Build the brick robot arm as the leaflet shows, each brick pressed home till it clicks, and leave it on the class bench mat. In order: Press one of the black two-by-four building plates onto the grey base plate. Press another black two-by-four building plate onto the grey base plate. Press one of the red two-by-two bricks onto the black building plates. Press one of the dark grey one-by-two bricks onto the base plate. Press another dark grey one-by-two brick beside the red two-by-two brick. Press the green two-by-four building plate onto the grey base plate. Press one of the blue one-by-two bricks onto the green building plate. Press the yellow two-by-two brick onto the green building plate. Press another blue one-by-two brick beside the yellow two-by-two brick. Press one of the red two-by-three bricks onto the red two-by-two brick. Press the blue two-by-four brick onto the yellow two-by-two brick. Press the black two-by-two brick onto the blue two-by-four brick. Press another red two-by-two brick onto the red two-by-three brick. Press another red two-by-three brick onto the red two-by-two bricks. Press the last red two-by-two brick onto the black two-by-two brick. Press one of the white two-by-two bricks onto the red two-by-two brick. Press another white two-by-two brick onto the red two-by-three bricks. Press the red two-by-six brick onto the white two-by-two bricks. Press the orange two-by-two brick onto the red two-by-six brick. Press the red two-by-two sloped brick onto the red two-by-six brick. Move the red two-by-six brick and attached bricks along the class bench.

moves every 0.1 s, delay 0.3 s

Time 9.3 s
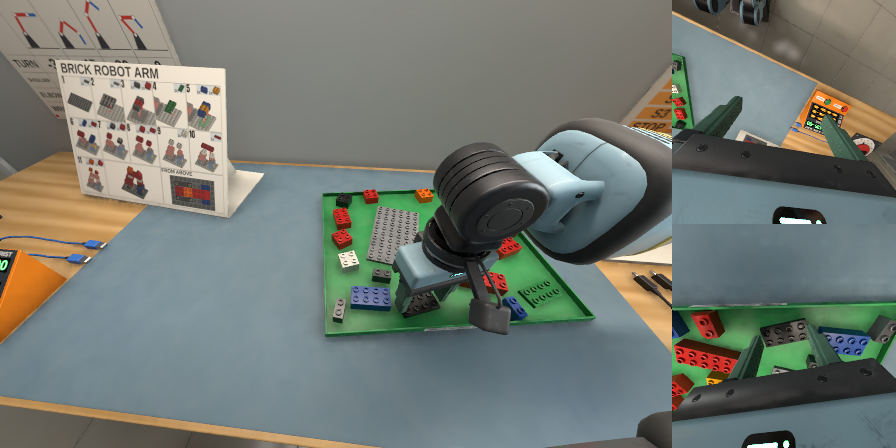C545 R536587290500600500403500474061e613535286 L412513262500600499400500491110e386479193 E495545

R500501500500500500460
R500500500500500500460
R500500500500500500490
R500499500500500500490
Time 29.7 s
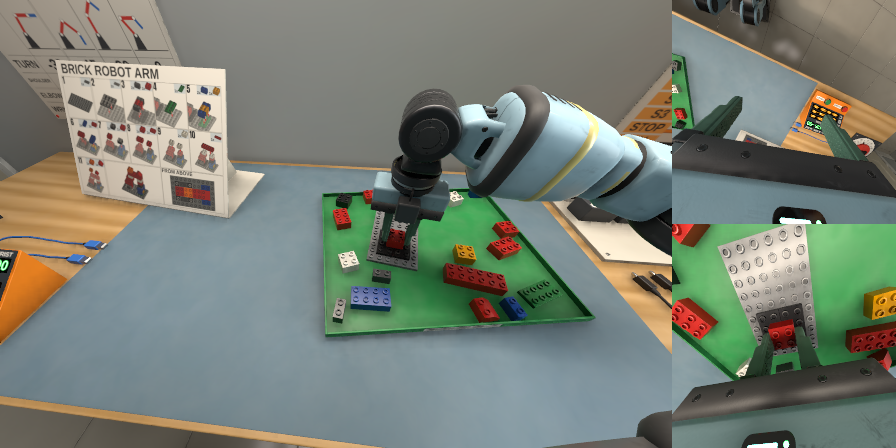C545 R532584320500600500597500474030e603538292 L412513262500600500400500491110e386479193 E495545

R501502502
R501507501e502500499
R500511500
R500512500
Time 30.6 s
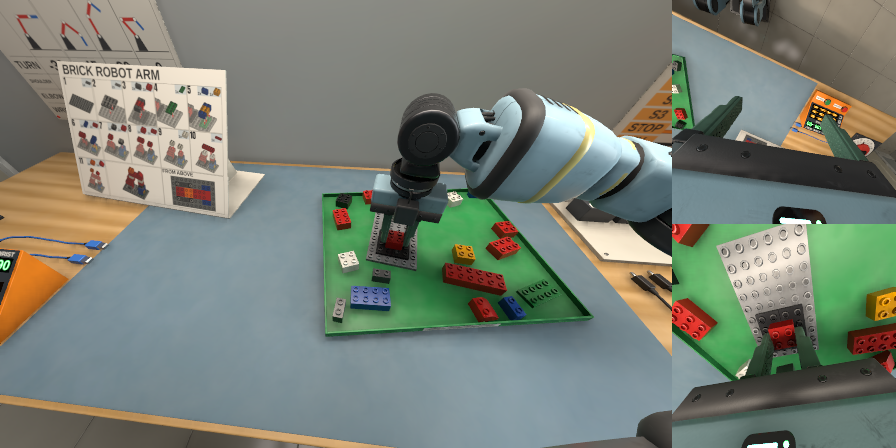C545 R532585321500600500597500474030e603538292 L412513262500600500400500491110e386479193 E495545

R500500500
hold
hold
hold
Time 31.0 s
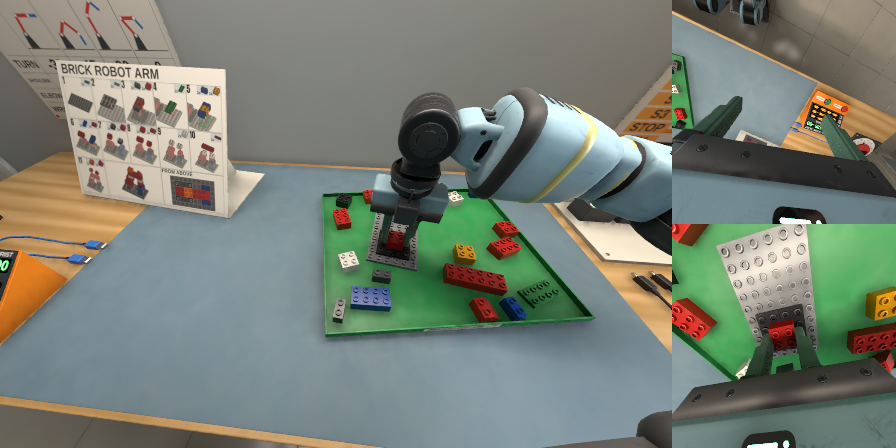C545 R532585320500600500597500474030e603538292 L412513262500600499400500491110e386479193 E495545

R500500500500500500510
R500500500500500500507
hold
hold
R500496500
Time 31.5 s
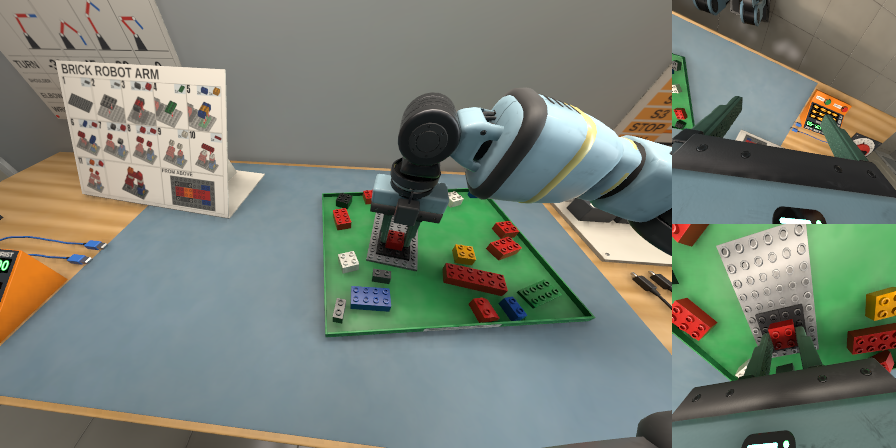C545 R532585320500600500597500474040e603538292 L412513262500600500400500491110e386479193 E495545

R500490499
R496486492500499500500
R489486479500497500500
R484490469500495500504
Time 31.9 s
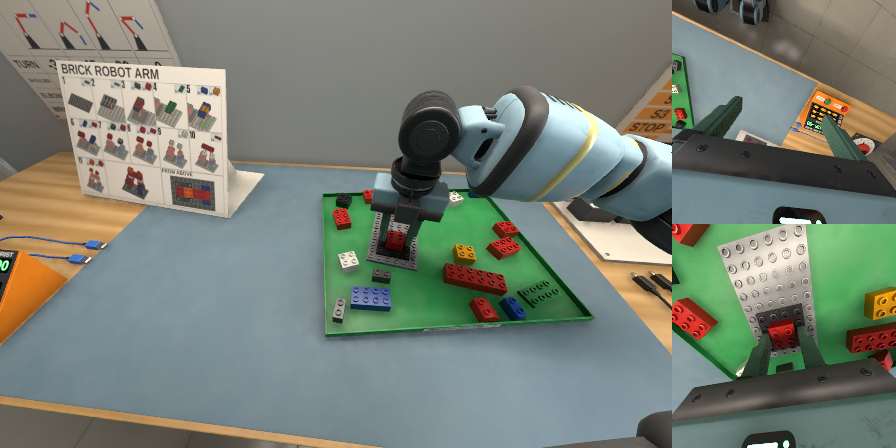C545 R532583320500600500597500474037e603537292 L412513262500600500400500491110e386479193 E495545

R481496463500494500500e490495504
R484503468500496500500e492496503
R492507483500498500500e495502502
R498507495499499500500e498504501
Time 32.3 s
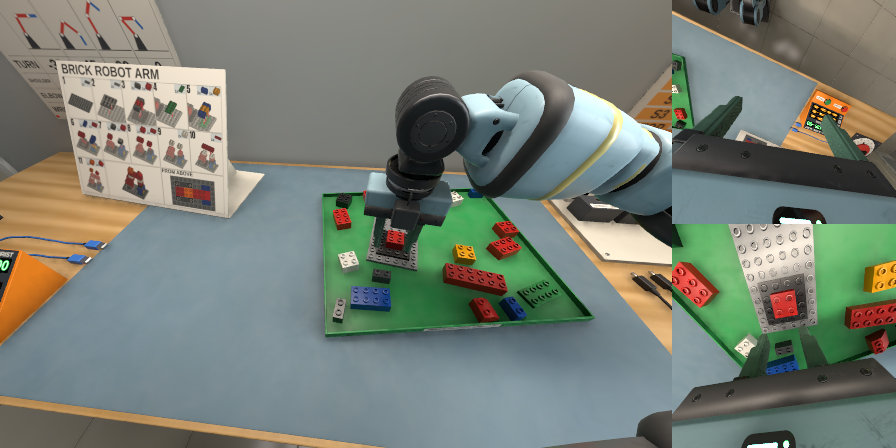C545 R525578308500600500598500481041e600535293 L412513262500600499400500491110e386479193 E495545

R499506499
R499503500
R500502500
hold
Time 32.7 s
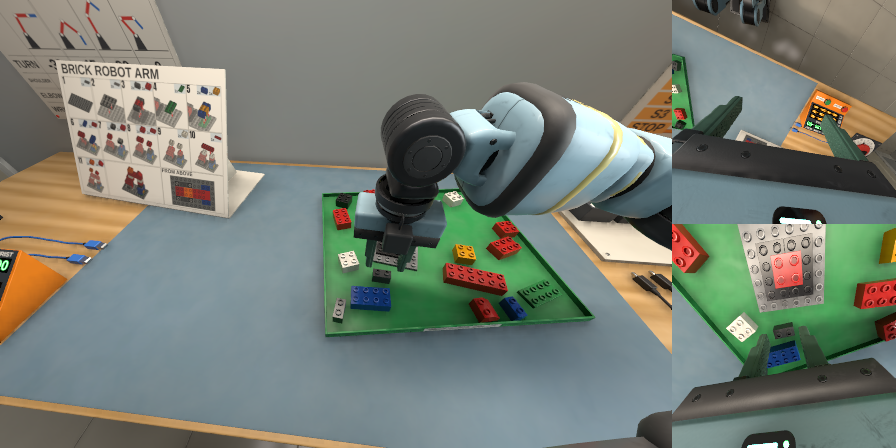C545 R523581303500600500598500483041e599536293 L412513262500600499400500491110e386479193 E495545

hold
hold
R500504500
R500508501
R500512501
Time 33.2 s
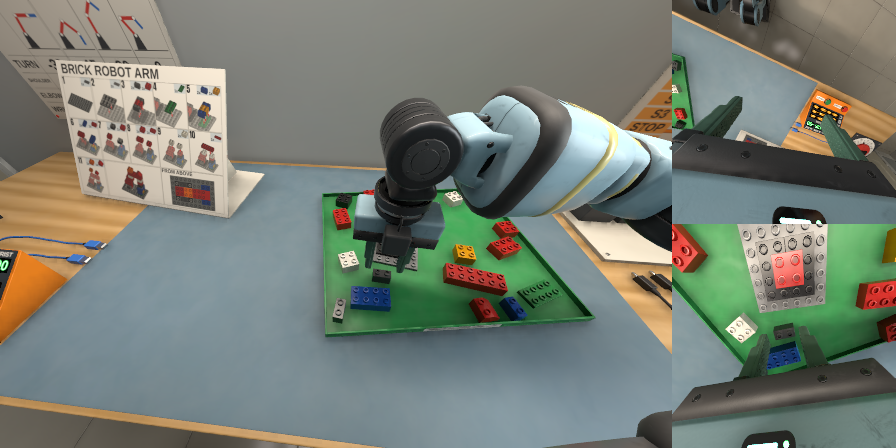C545 R523581303500600500598500483041e599536293 L412513262500600500400500491110e386479193 E495545

R500514500
R500511500
R500506500500500500460
hold
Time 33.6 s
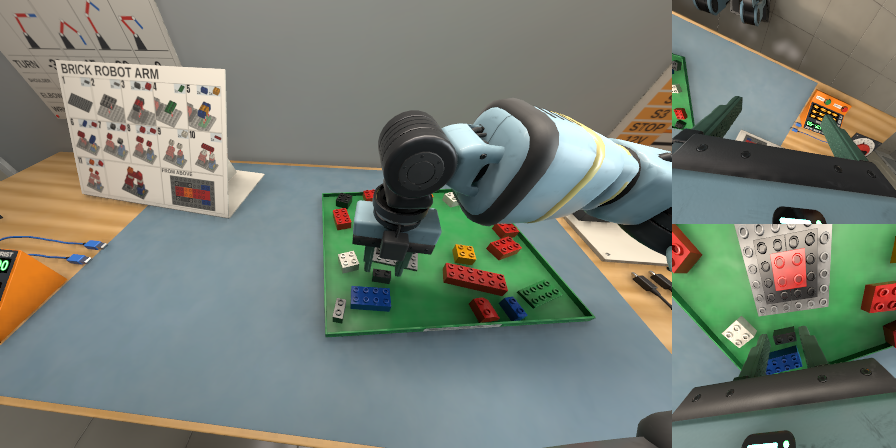C545 R523586304500600500598500483041e599539293 L412513262500600500400500491110e386479193 E495545

hold
hold
R501499500
R502492501500504500500
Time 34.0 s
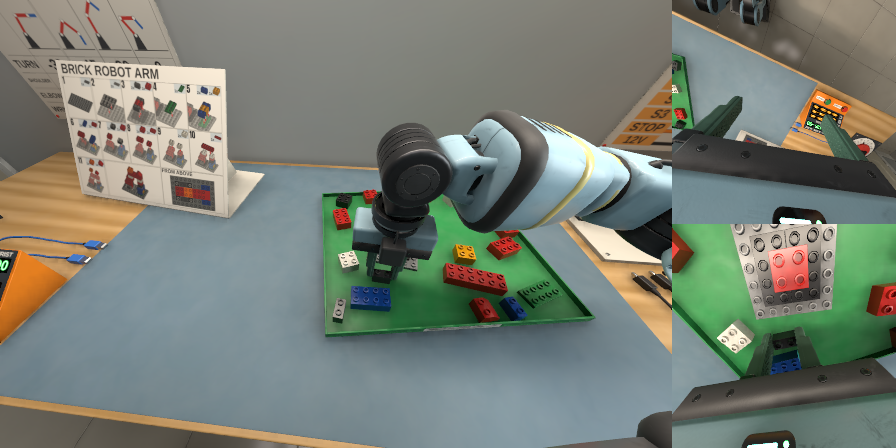C545 R523588304500600500598500483030e599539293 L412513262500600500400500491110e386479193 E495545

R503484503500509500500
R506476506500519500500
R511473509500529500500e506483496
R513481511500535500500e508485495
R513493512500537500500
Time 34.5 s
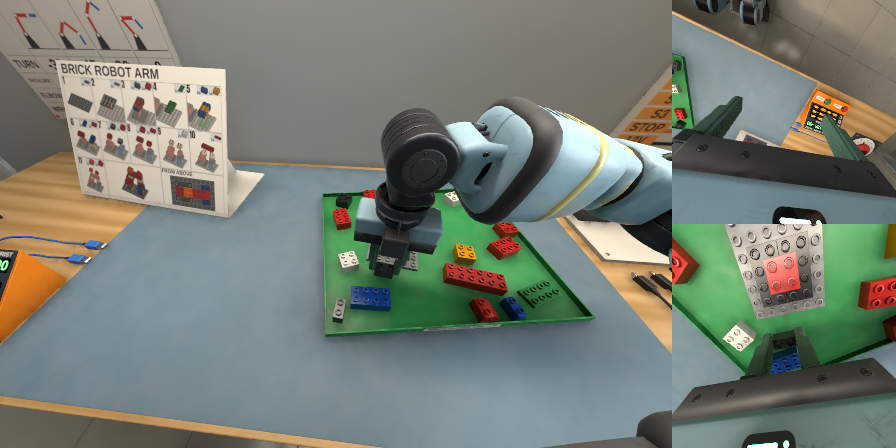C545 R525581305500600500595500468030e600536293 L412513262500600500400500491110e386479193 E495545

R514499512500538500500
R514500512500538500500
R514500512500538500500
R513500512500538500500e509497495
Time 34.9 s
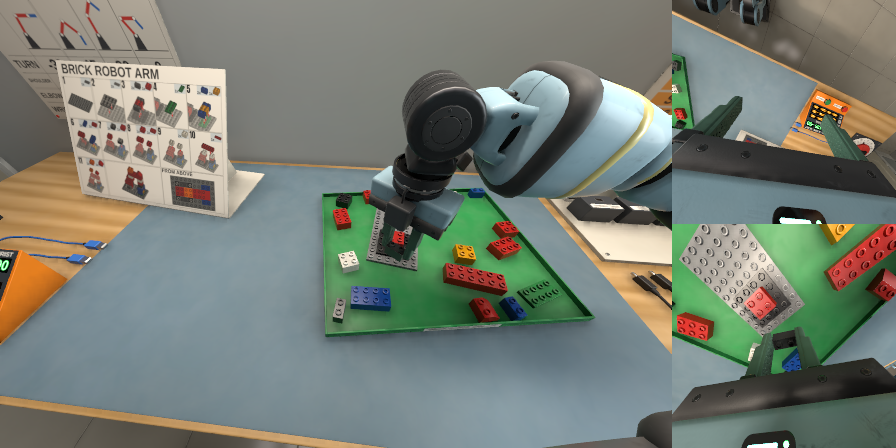C545 R530576310500600500564500423030e604533291 L412513262500600500400500491110e386479193 E495545

R513500512500538500500e508495495
R513500512500536500500
R511502510500531500500
R509505508500524500500
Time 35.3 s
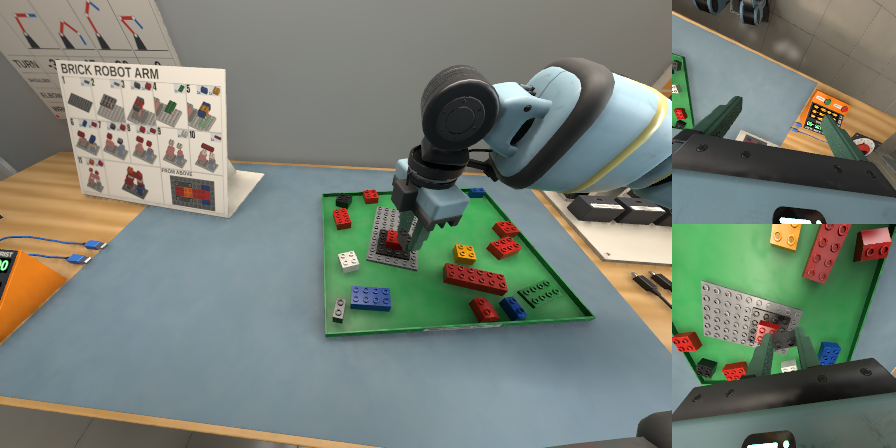C545 R536576315500600500511500401030e608532289 L412513262500600500400500491110e386479193 E495545

R505508505500514500500
R502510502500505500500
R500508500
R500505500
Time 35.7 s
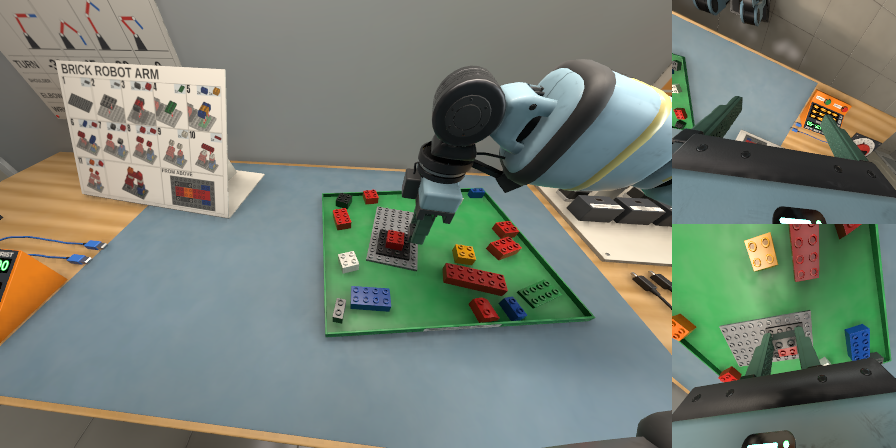C545 R540578319500600500475500403030e610533288 L412513262500600500400500491110e386479193 E495545

R500504500
hold
R500501500500501500500
R500501500
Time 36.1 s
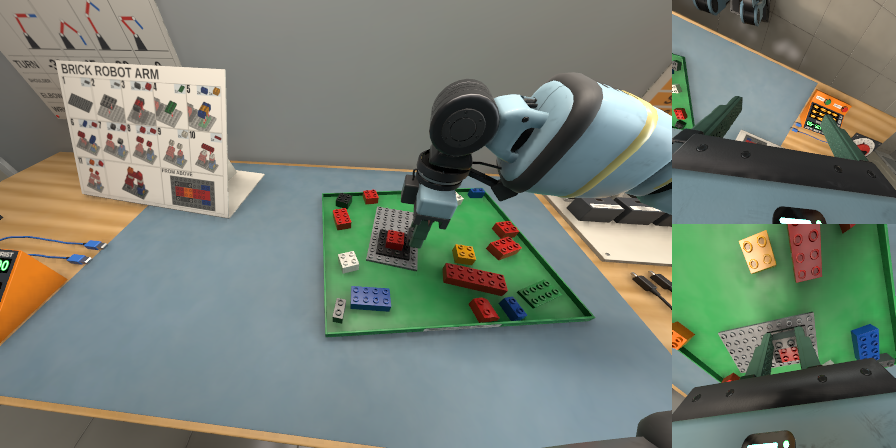C545 R540581319500600500475500403030e610534288 L412513262500600500400500491110e386479193 E495545

hold
hold
hold
R498501500
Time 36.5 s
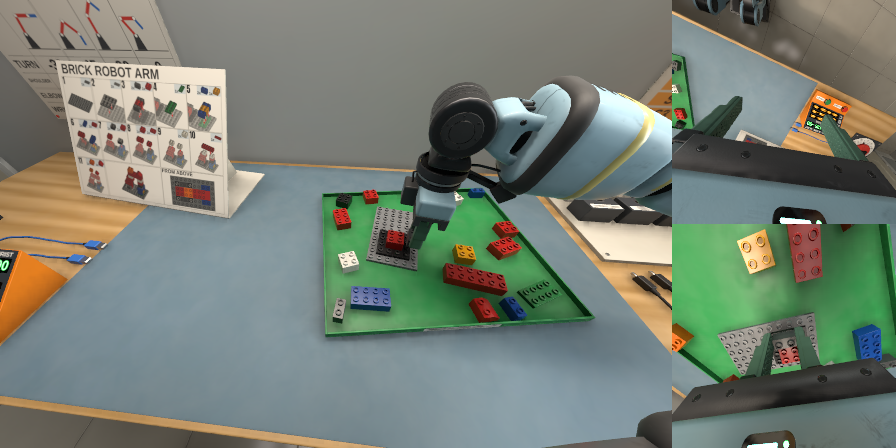C545 R540582319500600500474500404030e610535288 L412513262500600500400500491110e386479193 E495545

R496503500
R495503500
R496503500
R498503501
R500504501
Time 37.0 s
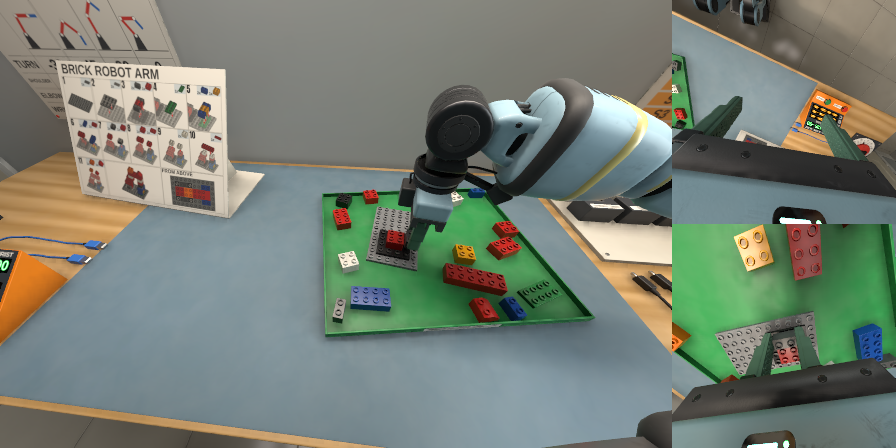C545 R539583319500600500474500404030e609535288 L412513262500600500400500491110e386479193 E495545

R500503500
R500502499
R500505499
R501509500
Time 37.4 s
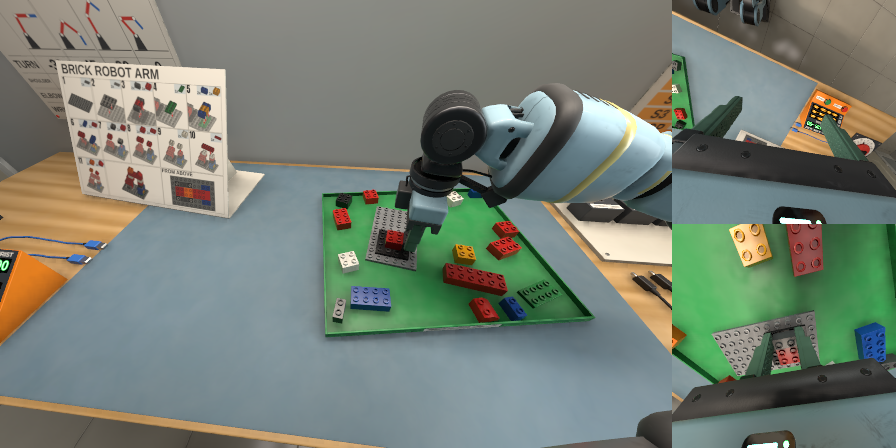C545 R539584319500600500474500404030e609536288 L412513262500600500400500491110e386479193 E495545

R501509500
hold
R501504500
R501501500
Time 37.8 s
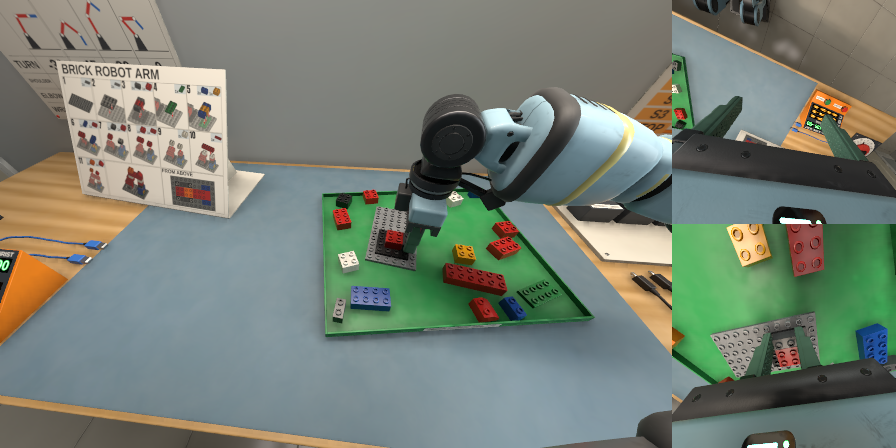C545 R539585319500600500474500404030e609537289 L412513262500600500400500491110e386479193 E495545

R500500500
hold
R500500500
hold
R500500500500500500510
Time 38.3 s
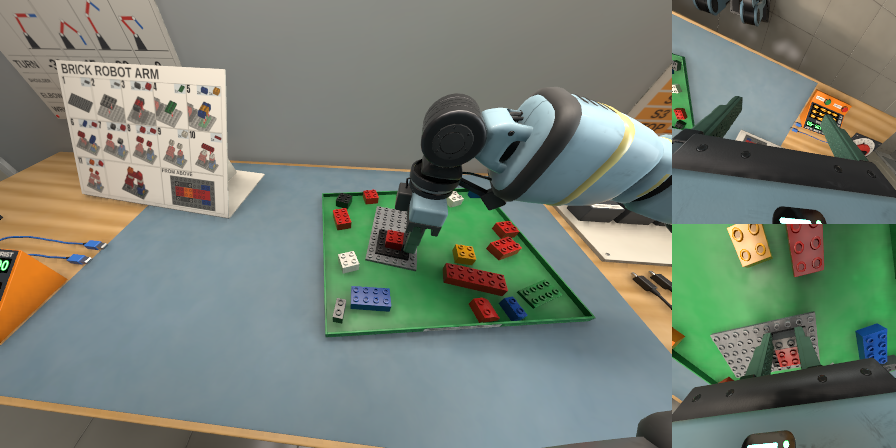C545 R539585319500600500474500404030e609536289 L412513262500600499400500491110e386479193 E495545

R500500500500500500507
hold
hold
R500499500e501495499
R500493500
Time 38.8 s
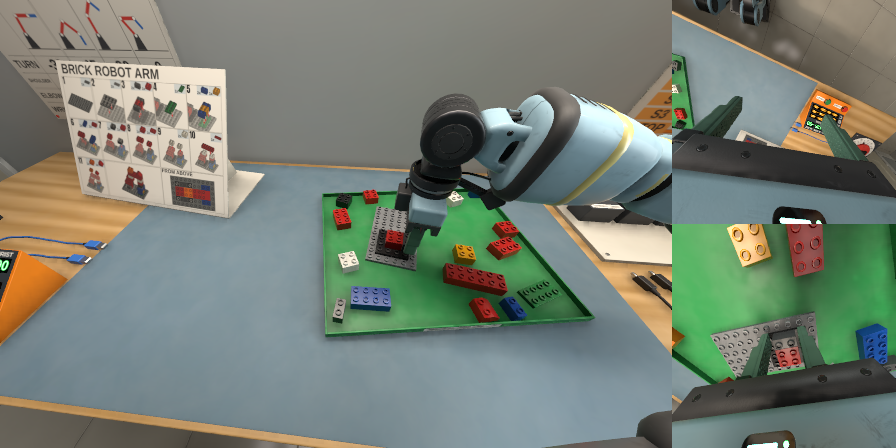C545 R539585319500600500474500404037e609536288 L412513262500600500400500491110e386479193 E495545

R500486500
R499483499
R496484496500500500503
R485490486500499500500
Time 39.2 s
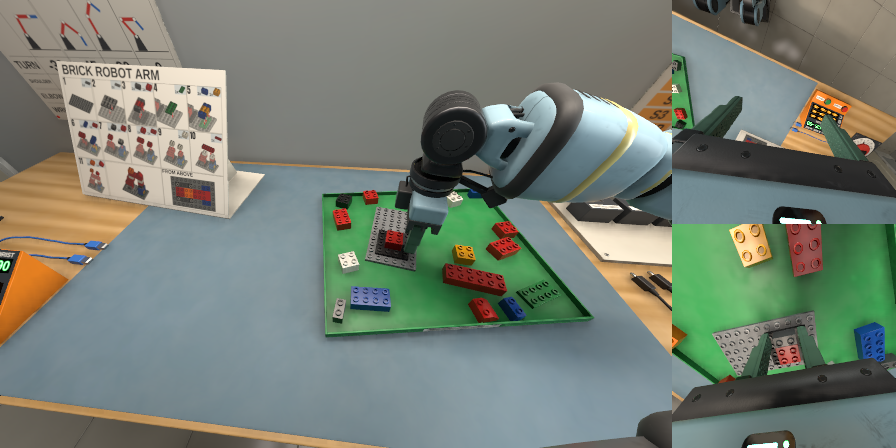C545 R539582319500600500474500404037e609534288 L412514262500600500400500491110e386479193 E495545

R472497475
R461501465500498500500
R454501459500498500500e467493514
R452500457500498500500
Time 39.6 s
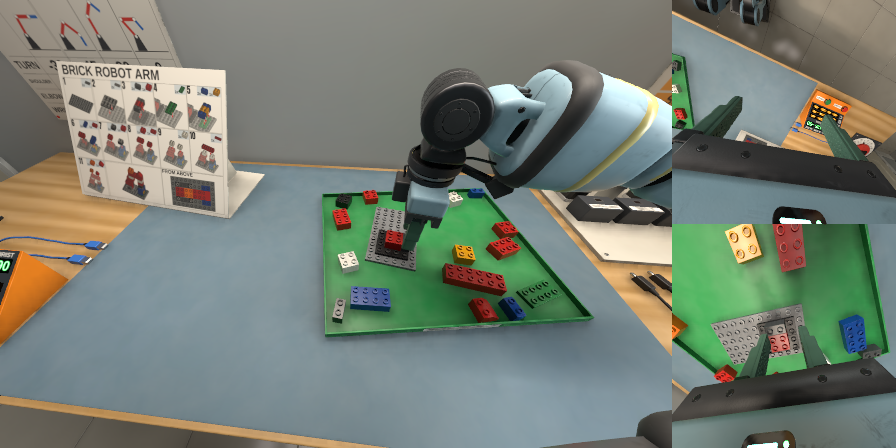C545 R532578313500600500475500403040e605532290 L412513262500600499400500491110e386479193 E495545

R453500458500498500500
R460502465500498500500
R470504473
R483507484499499501500
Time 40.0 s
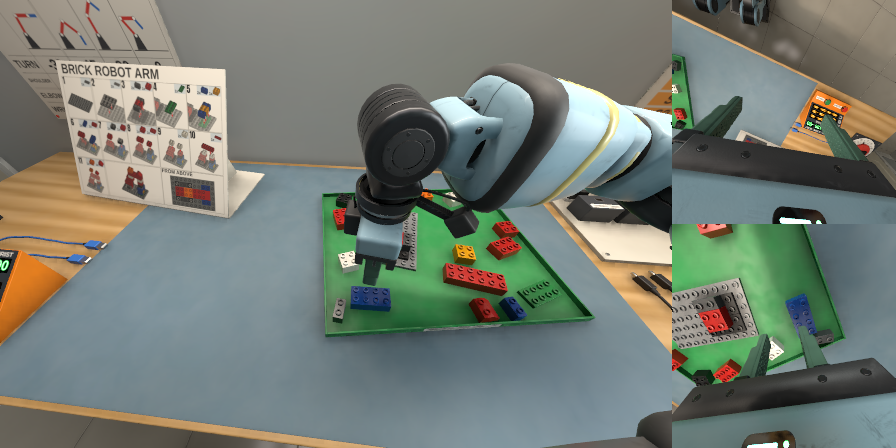C545 R512577295500600501478501403040e588529296 L412513262500600499400500491110e386479193 E495545

R493510494
R499508499
R500504500500500500500
R500502501
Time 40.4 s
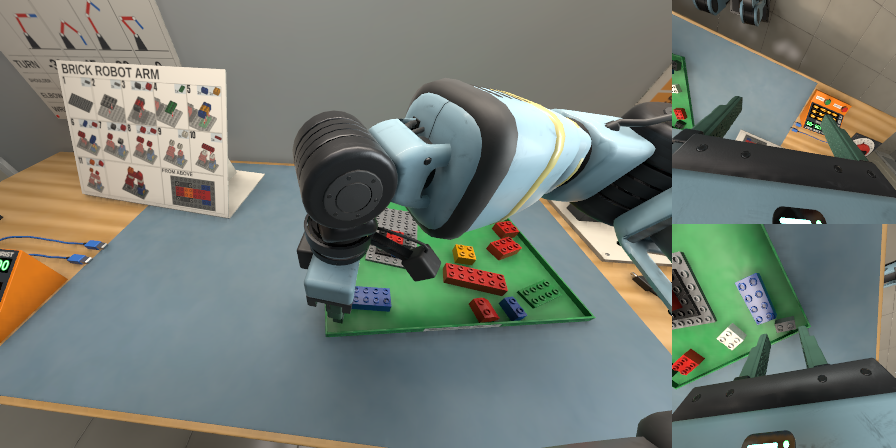C545 R503580287500600500479500402040e579530298 L412513262500600499400500491110e386479193 E495545

hold
hold
hold
R500504499
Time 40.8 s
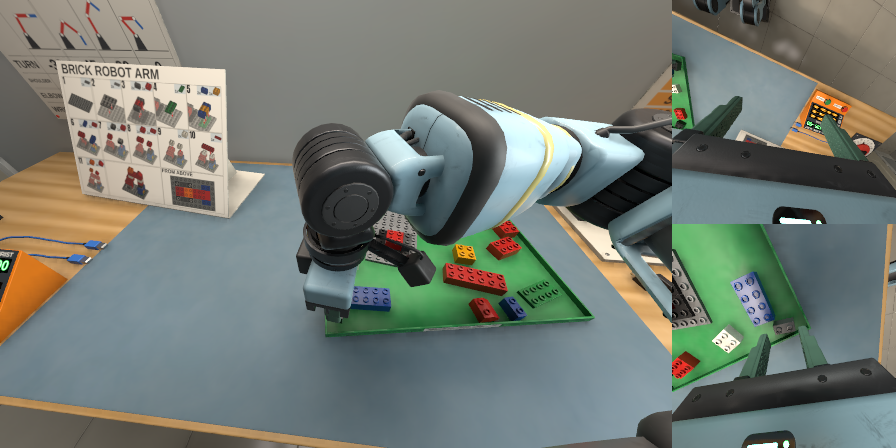C545 R503581287500600500479500402040e579531298 L412513262500600500400500491110e386479193 E495545

R500508499e500501500
R500511499
R500511500
R500508500
R500504500500500500460
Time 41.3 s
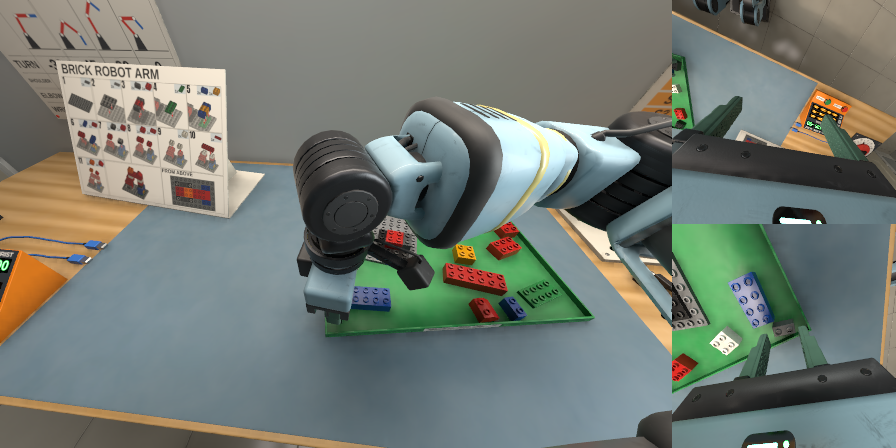C545 R503584287500600500479500402040e579532299 L412513262500600500400500491110e386479193 E495545

R500502500
hold
hold
R500500500
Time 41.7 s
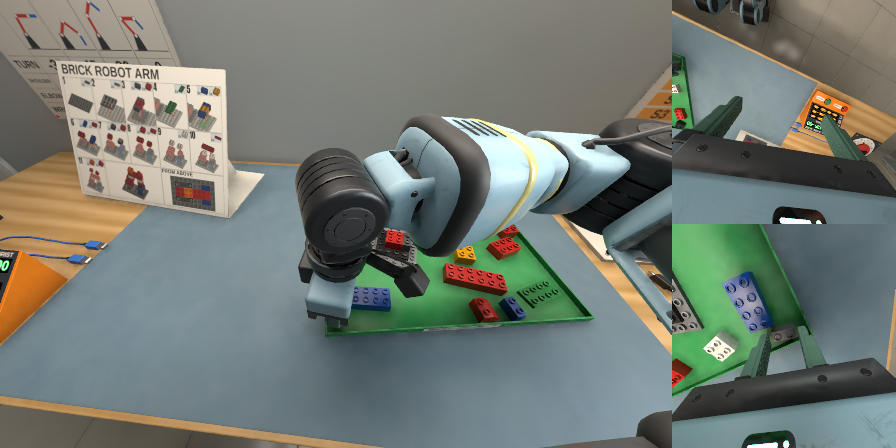C545 R503587287500600500479500402031e579533299 L412513262500600500400500491110e386479193 E495545

R500493500
R501484501
R503472505
R507465512500501500500
R516473529500502500500
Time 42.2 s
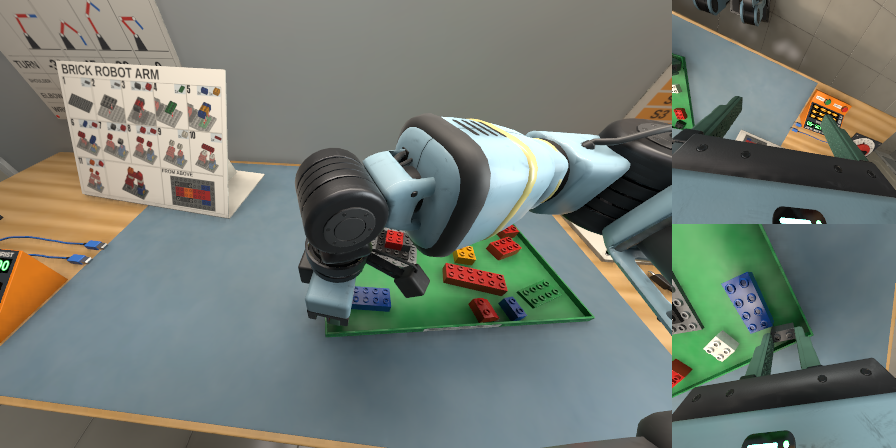C545 R503585287500600500479500402030e579532298 L412513262500600499400500491110e386479193 E495545

R525486546500502500500e525495494
R531495557500502500500e526501494
R533499559500502500500e523503494
R529506551501502500500
